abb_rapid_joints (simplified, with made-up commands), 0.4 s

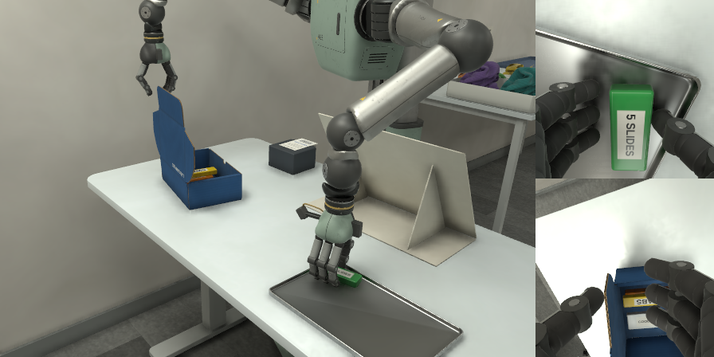R joints 115 24 -124 79 -72 27 -45, 623 -201 1016, 0 0 -100, -99 -13 0, 34, tips 0 -27 145, 23 25 146, 0 25 147, -23 25 147. L joints 83 84 -116 94 -57 -3 132, 372 563 772, 0 1 -100, -84 -54 -1, 42, tips 0 31 145, 23 -29 146, 0 -29 146, -23 -28 146. Torso joints 746. Base. Camera 822 1363 1361, -32 -87 -38, -94 34 2
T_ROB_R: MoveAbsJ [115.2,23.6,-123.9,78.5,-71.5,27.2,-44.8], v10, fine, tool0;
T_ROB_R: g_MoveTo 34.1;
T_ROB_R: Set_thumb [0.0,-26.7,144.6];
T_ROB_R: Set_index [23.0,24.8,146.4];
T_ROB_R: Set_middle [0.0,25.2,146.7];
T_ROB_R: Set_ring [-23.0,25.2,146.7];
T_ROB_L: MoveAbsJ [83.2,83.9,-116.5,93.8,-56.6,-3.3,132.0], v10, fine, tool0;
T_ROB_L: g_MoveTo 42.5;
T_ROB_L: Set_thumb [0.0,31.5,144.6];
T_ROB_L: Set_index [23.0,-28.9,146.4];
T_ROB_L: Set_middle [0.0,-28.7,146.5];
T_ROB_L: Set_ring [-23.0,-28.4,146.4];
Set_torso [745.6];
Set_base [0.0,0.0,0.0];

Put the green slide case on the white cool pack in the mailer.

T_ROB_R: g_MoveTo 33.6;
T_ROB_R: Set_thumb [0.0,-26.9,144.4];
T_ROB_R: Set_index [23.0,24.4,145.8];
T_ROB_R: Set_middle [0.0,25.0,145.9];
T_ROB_R: Set_ring [-23.0,25.1,146.8];
T_ROB_L: MoveAbsJ [83.1,83.9,-116.5,93.7,-56.6,-3.2,132.0], v10, fine, tool0;
T_ROB_L: g_MoveTo 29.6;
T_ROB_L: Set_thumb [0.0,26.3,144.6];
T_ROB_L: Set_index [23.0,-22.9,146.4];
T_ROB_L: Set_middle [0.0,-20.9,146.4];
T_ROB_L: Set_ring [-23.0,-20.5,146.4];
Set_base [0.0,-0.1,0.0];
